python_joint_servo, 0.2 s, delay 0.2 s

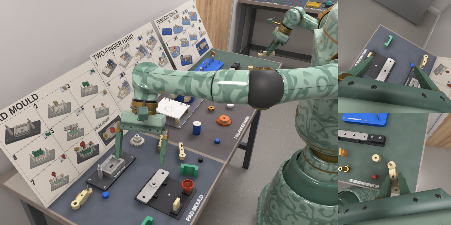R joints -35 40 56 133 -143 104 -46, 299 -478 884, 42 9 -90, 21 -98 0, 19. L joints 115 47 -119 62 -134 107 76, 588 523 967, -5 47 -88, 99 11 0, 110. Torso joints 272. Base. Camera 328 1056 1539, 26 -77 -58, -95 -32 0
right.servo_j([-0.604, 0.703, 0.981, 2.317, -2.492, 1.821, -0.801])
right.gripper.move(0.019)
left.servo_j([2.004, 0.814, -2.068, 1.077, -2.338, 1.874, 1.327])
left.gripper.move(0.110)
torso.move(0.272)
base.move(0.000, 0.000, 0.000)

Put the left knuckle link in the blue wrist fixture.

right.servo_j([-0.607, 0.718, 1.005, 2.324, -2.480, 1.841, -0.796])
right.gripper.move(0.000)
